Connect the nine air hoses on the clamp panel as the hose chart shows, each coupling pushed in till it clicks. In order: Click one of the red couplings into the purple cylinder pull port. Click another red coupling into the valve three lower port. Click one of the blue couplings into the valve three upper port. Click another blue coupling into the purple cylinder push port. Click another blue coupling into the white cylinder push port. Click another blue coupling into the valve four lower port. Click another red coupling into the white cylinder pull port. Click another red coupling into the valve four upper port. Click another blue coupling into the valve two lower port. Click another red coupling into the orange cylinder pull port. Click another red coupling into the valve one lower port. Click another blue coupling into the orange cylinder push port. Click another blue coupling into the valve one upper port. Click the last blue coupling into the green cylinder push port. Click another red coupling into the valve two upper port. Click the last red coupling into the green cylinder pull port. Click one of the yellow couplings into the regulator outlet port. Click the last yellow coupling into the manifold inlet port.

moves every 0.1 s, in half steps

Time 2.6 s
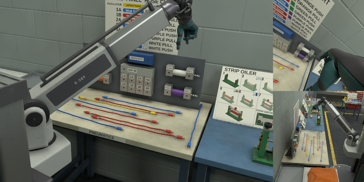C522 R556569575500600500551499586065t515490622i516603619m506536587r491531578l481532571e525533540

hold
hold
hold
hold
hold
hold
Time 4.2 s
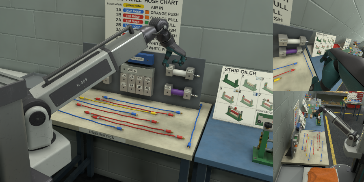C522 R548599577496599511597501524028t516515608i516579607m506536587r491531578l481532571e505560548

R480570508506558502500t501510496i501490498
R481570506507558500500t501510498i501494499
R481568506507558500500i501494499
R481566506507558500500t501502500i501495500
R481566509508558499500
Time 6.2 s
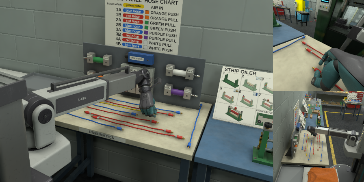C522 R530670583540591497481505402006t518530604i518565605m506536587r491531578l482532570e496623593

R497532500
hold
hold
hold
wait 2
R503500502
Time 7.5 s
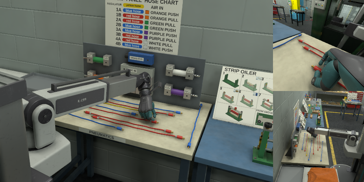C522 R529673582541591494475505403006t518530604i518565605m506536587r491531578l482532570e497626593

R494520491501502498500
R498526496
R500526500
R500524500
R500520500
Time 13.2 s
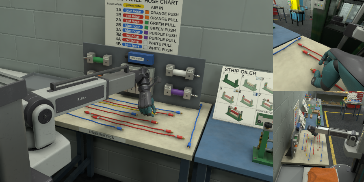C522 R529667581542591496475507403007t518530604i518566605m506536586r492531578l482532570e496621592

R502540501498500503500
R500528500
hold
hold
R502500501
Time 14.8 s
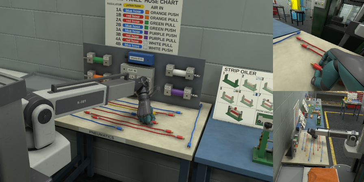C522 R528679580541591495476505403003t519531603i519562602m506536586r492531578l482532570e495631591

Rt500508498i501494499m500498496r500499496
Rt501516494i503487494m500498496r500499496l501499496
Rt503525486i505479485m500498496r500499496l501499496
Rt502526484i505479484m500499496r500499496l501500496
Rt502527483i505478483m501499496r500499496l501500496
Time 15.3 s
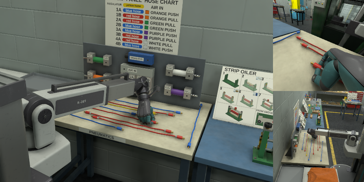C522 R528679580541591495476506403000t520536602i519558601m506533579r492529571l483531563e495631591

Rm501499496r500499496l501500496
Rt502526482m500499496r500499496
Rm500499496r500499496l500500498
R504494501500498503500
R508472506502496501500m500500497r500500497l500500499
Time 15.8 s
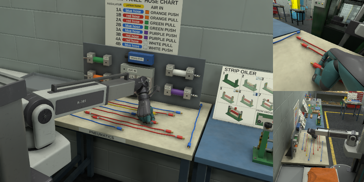C522 R528679580541591496476506403000t519536603i519559603m507532573r492528566l483531558e495630591

R517440517504490501500i506477481
R528418530508484499500t503521484i505479484m500500497r500500497l500500498
R542410540511476498500t503518488i504483488m500500496r500500496l500500497
R555412547513470499500t502515490i503485491m500500497l500501498
R568420549514468501500t502518488i504482488m500500499l501500500
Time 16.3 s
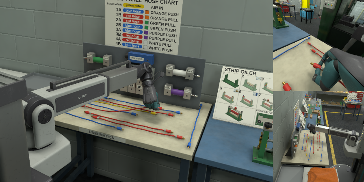C522 R536659589540591509493513401000t518536604i519559603m507532568r492528563l483531554e499612593

R579426547514466501500t503521485i505480485r499501500l501500502
R592442537512462501500t503523483i505478482m500501501
R603458525509460501500t503525480i506476479
R602478517507456500500
R592496510506452499500
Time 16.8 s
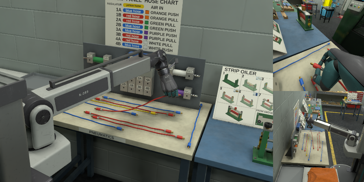C522 R559645599531590530525522406000t518536604i519559603m507533570r492529564l483531556e516598591

R574508507504446501500
R550516509502444501500
R532522513503444500500
R520524517504444501500
R511524523503442502500
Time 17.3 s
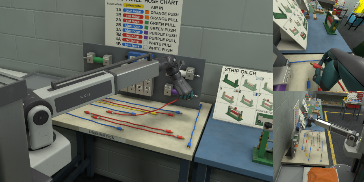C522 R571648602514590542563525426000t518537604i519559603m507533570r492529564l483531556e525601582

R507524527502444501500
R507526535502446501500
R508526543502448504500
R510524547502460504500
R512520545502474501500
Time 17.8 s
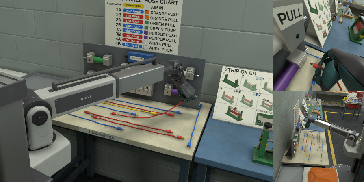C522 R573655612490589544590527466000t518537604i519559603m507533570r492529564l483531556e532605580

R509514536
R504506515500496500500
R500502503t504523482i506478481
Rt503519486i504481485m500499499r500500498l500500499
Rt502515490i503484489m500499498r500500497
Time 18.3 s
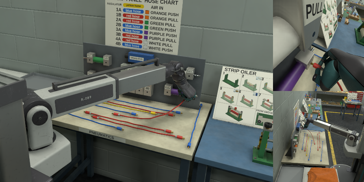C522 R574656616487589543592527471000t519537604i519559603m507532569r492529563l483531555e534607583

Rt501511493i502488493m500499499r500500498
Ri502487492l501500501
Rt501513491i500485489m500501501
R496500505t502517489i499483487r500501500l501500502
Rt502519487i502481486
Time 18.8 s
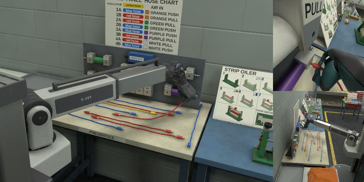C522 R574656616487589543592527471000t519536604i520559603m507532569r492528562l483531555e534607583

Rt502514491i502486491r500500499l501500501
Rt501512493i502488493
Rr499500499
R498496506502502501500t501513492i500487491l500500501
R496494512503502500500t502516490i499484489
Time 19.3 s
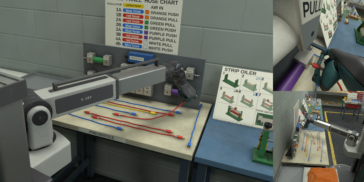C522 R574656616487589544591528470000t520536604i524559603m507532569r492529563l483531555e534607583

R498496513t502519487i499482487
R501498513t503522484i502481485l501500501
R503500512t503524481i504480484
R504500515t504527478i506478482
R503502517
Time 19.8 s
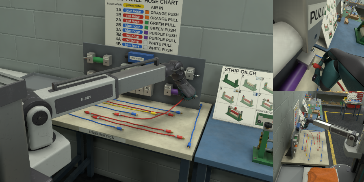C522 R574656618488589545591527470000t519536604i519558602m507532569r492529563l483531556e533607585

hold
hold
R502502514
R501502513
R499502509
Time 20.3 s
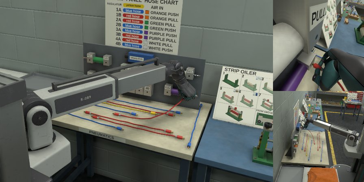C522 R574656618488589545591527470000t519536604i519558602m507532569r492529563l483531556e534607585

R496500505t503526479
R496496505
R496494505
hold
R496496505
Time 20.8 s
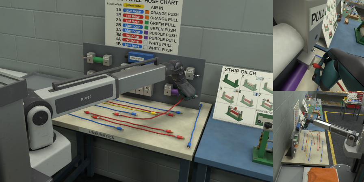C522 R573655618488589545591528470000t520536605i519558602m507532569r492529563l483531556e533606584

hold
hold
R494494505
R491492506
R491492506i506477480
hold
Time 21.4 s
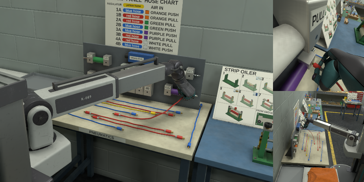C522 R573655618488589544591528470000t521537605i519559603m507532569r492529563l483531556e533606584

hold
hold
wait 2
R491490506501494498500
R490488507501492498500
R490490507503494500500
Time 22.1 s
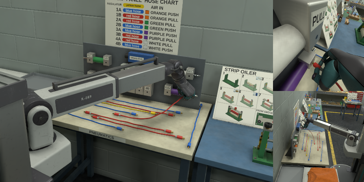C522 R573655618487589544592528471000t521538605i519560603m507532569r492529563l483531556e532605584

R493490507503496500500t499524478i506475478
R493492507
hold
hold
R485488484501502498500
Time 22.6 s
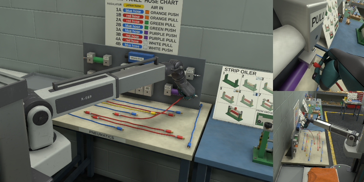C522 R572654618487588545592528472000t521539605i519561604m507532569r492529563l483531556e532605584

R475486460500510497500
R472488440498526496500
R480500436495544496500t501522482i505477482
R488506445494554495500t504525479i505477480
R494510451491558496500
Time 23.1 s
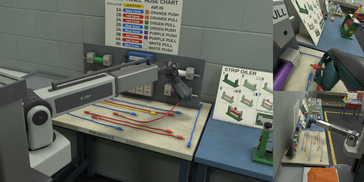C522 R568653605502589545582525448000t516537605i520558602m507532569r492529563l483531556e523605578

R497516453491560496500
R499520450489560495500
R501526441486558492500
R501532434483558493500
R502534440486558495500
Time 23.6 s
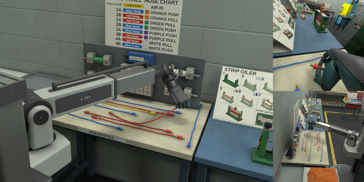C522 R568659589526592529545515412000t516537605i520558602m507532569r492529563l483531556e520611581

R502532450488560496500
R502530460490560497500
R501536464492560501500
R502544470493558503500t506525478i505478481
R503554472494552501500
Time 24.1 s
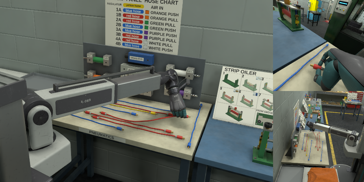C522 R569666578536593508500508400000t516537605i520558602m507532569r492529563l483531556e529620586

R501558481494538501500
R501552488497522500500
R501534496499510502500t506524479i505479483
Rt505521484i504482487l501500500
Rt504516487i503485491m500499499r500499498l501500499
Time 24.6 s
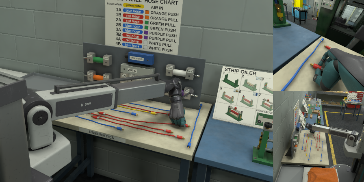C522 R569678574536593496476505403000t517537605i519558602m507532569r492529563l483531556e535629588

Rt504516488i503486492r500500498
Rt503514490i503488493r500500499l500500501
Rt500505497i501495497m500501501r500500501l500500501
Rt498500500i500500499m500501501
Rt498499500
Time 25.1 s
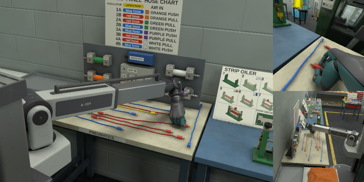C522 R569678574536593496477505403000t518536605i519560603m507532569r492528563l482531555e535629588

Rt499499500i500500499
hold
Rt500497500i500502500
Rt500494501i499505502m500500504r500500503l500500502
Rt500494500i499506502m500500507r499502507l500500509
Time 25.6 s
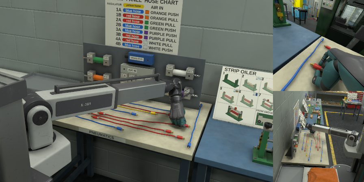C522 R569678574536593496477505403001t517532605i519563603m507532570r492528564l482531556e535629588

Rt500497499i499504502m499502511r499502508l500499509
Rt500499498i500501501m499502507r500501505l500501507
Rt500501499i500499501r500501503l500501503
Rm500501503r500501503l500501502
Rt500501500m500501503r500501503l500501502
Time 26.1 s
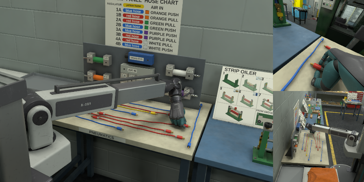C522 R569678574536593496477505403006t517529604i518565605m506534581r492530574l482531565e535629588

R500498503t500501500m500501503r500501503l500501502
R500482503m500501503r500501503l500501505
R500462500m500501503
R497438498500496497500m500501503
R495424496499492492500
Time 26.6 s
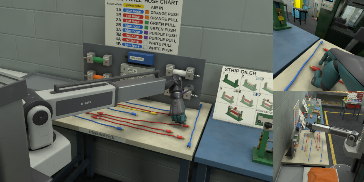C522 R569671574537593497478505403006t517530604i518565605m506536585r492532578l482532570e534623587

R492434494498488489500
R492458494497488488500
R495496496497492490500
R498524499
R502526501
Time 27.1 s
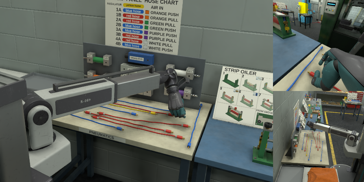C522 R567664573544590498486505401006t517530604i518565605m506536586r492532578l482532570e527619585

hold
hold
hold
R504520501500504503500
R507540500502508504500
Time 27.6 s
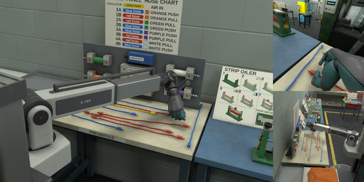C522 R568668573543590498484505401006t517530604i518565605m506536586r492532578l482532570e528621586

R510552500502510504500
R507548500500510503500
R504540501
R502530501
R500522500
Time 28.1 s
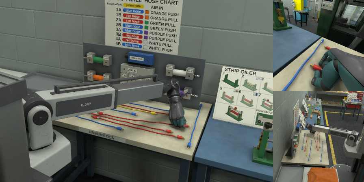C522 R569678573542591495478505403006t517530604i518565604m506536586r492532578l482532570e532630587

R500520500
R499518502i499501501
R500518503
R502518504i498504503
Ri499504504
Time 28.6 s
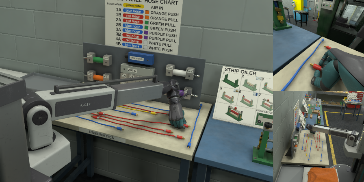C522 R569679573542591496478505403004t519530603i519563602m506536586r492532578l482532570e532631587

Ri498505505
Rt498500501
hold
R502516504t499504501i500499503
R502514504502500501500i500498502
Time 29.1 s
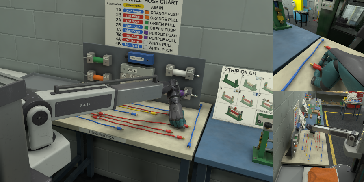C522 R569679573542591496478505403003t519531603i519562602m506536586r492532578l482532570e532631587

R502512504t499505501
Ri500497501
R502512501t499507497i500495498m500500499r500499499l501500499
Rt501518490i503485491m500499496r500499496l501499497
Rt502527482i505478483m500498496l502499496
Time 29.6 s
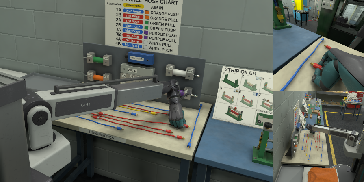C522 R569679573541591496478506403000t520535602i519558601m507535584r492531576l482531568e532631587

R504496505500496500500t502527482i505477482m500498496r500499496l502499496
R506476512500488503500t502527482m500498496r500499496l502500496
R513462527502474504500i505478482m500499496r500499496l501499496
R518462543504460505500t502523484i504481486m500499496r500499496l501499496
R524474552505450506500t502519487i503484489m500499496r500499496l500499496
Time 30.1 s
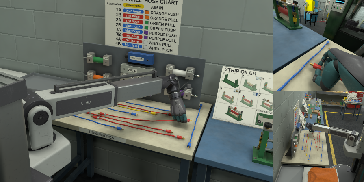C522 R571673579539592505495507400000t518536604i519558603m507533578r492530571l484530562e530625588

R528486557504446508500t502516489i503486491m500499496r500499496l501500496
R537492559504444508500t503519486i504483488m500499496r500499496
R544490559504444505500t503522484i505481485m500499496r500499496l500501498
R546470546507446500500t503524481i505479482m500500496r500500496
R544446532512448494500t504526479i506477480l500501499
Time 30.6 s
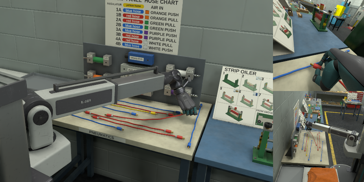C522 R581667594526593526546512412000t518536604i519558603m507532572r492529566l483531557e533620589

R521442522514448495500t504527478m500501498r500500497
R490454525513446502500i506477480
R468468531511444508500m500500499
R463476537510444510500
R466482547507446510500
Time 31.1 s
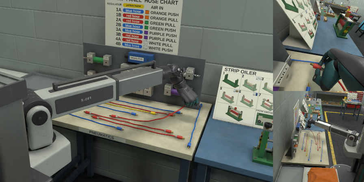C522 R576657603505590543580522444000t518536605i519558603m507533570r492528564l483531556e530609579

R470488555505448511500
R482496559503458510500
R495502555503472507500
R503504537
R503502517500496503500t503524481i505478482
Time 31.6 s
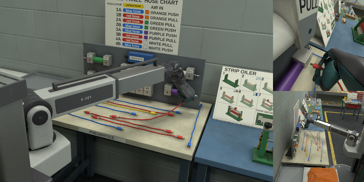C522 R573657615489590543590527467000t518536605i519558603m507532570r492528564l483531556e532607583

Rt502520485i504481486m500499499r500500497l500500499
Rt501516489i503485490m500499498l500500498
Rt501512492i502488493l500500499
Rm500501500r499500499l500500501
Ri502487492m500501501
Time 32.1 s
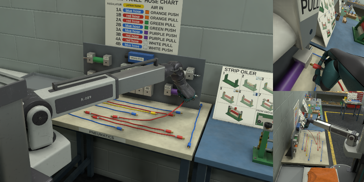C522 R573657615488589543590528467000t518536605i520559604m507532568r492528562l483531554e533607583

hold
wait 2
Rr500501500l501500502
hold
hold
R502500501504502498500
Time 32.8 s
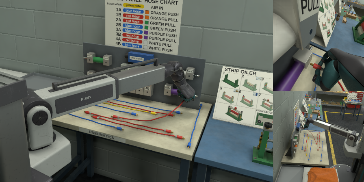C522 R573657615488589543590528467000t518535605i519559604m507532569r492529564l483531556e533607583

R503498502505506496500
R505498504
hold
R504500505
R503500507
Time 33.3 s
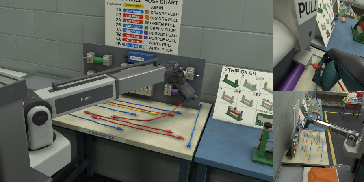C522 R574656616491589545590527465000t518535605i519559604m507532569r492529564l483531556e532607584

R503500510
R501500508
R502500511t501514491i503486490
R501500513t502517489i504484488m500500501
R502500514t502520487i504481486
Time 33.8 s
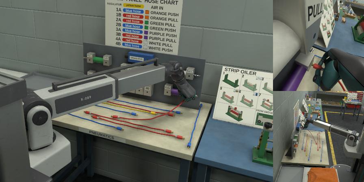C522 R574656617491589545590527465000t517536604i519559603m507532569r492529564l483531556e533607585

R502500514t504522485i505480484
R501500513t504524482i506478481
Rt505526480i506477479
hold
hold
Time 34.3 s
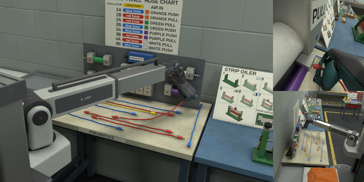C522 R575656618491589546589527465000t516536604i519558603m507532570r492529564l483531556e533607586

R499502514
R499502519
R499502522
R500502524
R500502524t506526479i506477480
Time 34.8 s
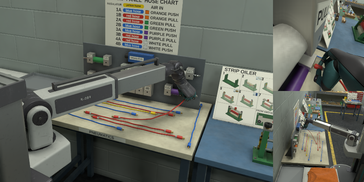C522 R575656619491588546589527464000t515537604i519559602m507532570r492529564l483531556e533608587

R498500526
R498500520
R497500518500498500500
R497500510
R496502505
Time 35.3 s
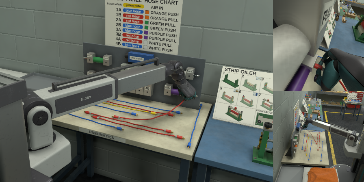C522 R575656620491588546589528464000t516537604i519559603m507532570r492529564l483531556e534608588

R497502500
R495502496
hold
hold
hold
R497500500t502515491i503486492r500500499
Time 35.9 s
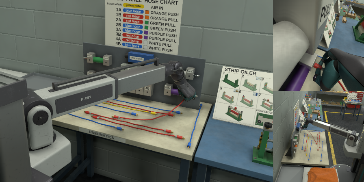C522 R574657619491588546590527465000t518537604i519559603m507532570r492529564l483531556e533608587

R499500502t499500500i500501500r500500501l501500500
Rt500499500r499500500l499500500
Rr500500499l499500500
Rt501499499i500499499r500500499l500500501
R498498499t500499499i500500499l501500500
R495484489500494500500t500495500i499503500
